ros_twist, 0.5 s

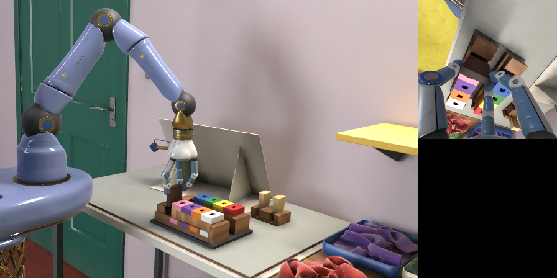R 369 -269 130, 1 -1 -100, 100 -1 1, 35, tips 0 -56 148, 8 7 147, -6 7 147. Base. Camera -636 -1270 574, 73 65 -20, 67 -74 6

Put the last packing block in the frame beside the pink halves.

twist: {linear: {x: -0.002, y: -0.002, z: -0.021}, angular: {x: 0.00, y: 0.00, z: 0.00}}
gripper: {position: 0.020}
thumb: {thumb_x: 0.000, thumb_y: 0.000, thumb_z: 0.000}
index: {index_x: 0.000, index_y: 0.000, index_z: 0.000}
middle: {middle_x: 0.000, middle_y: 0.000, middle_z: 0.000}
cmd_vel: {linear: {x: 0.000, y: 0.000}, angular: {z: 0.000}}
